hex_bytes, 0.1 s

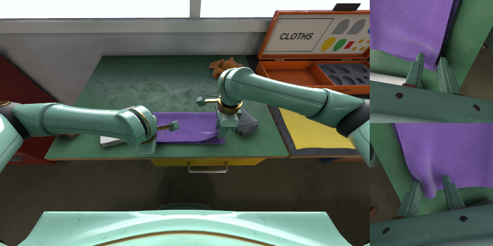R 132 444 249, 0 99 -12, -1 12 99, 35. L -116 453 219, -3 95 30, 0 30 -95, 24. Base. Head 0 57. Camera 1279, 0 84 54, 100 0 0

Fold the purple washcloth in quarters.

8007F47F37F57E48037F78017FD7FA7A9811803AAC800800800800800
